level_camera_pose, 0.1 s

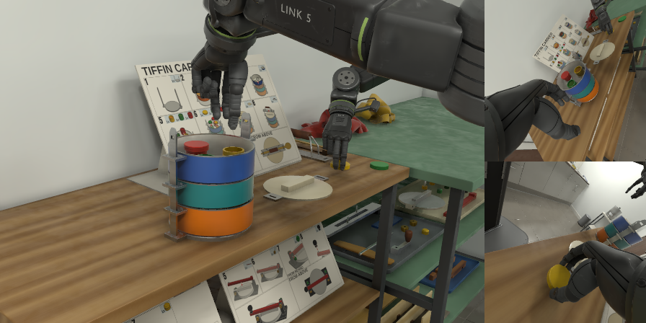R 249 379 1242, -1 100 -2, -28 -2 -96, 40, tips 13 7 104, 20 59 105, 5 60 105, -8 34 48, -18 34 43. L -16 159 728, 0 100 0, 29 -1 -96, 46, tips 13 -10 105, 20 -69 105, 6 -69 105, -8 -34 56, -18 -33 50. Base. Camera 414, 1 29 96, 100 -3 0
R562595561499600498472498404040t500500500i500500500m500500500r500500500l500500500 L496540432500600500529499404046t500500500i500500500m500500500r500500500l500500500 B500500500

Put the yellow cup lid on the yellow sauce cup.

R562594561499600498472498404025t500523497i499489498m500489497r499501499l500501500
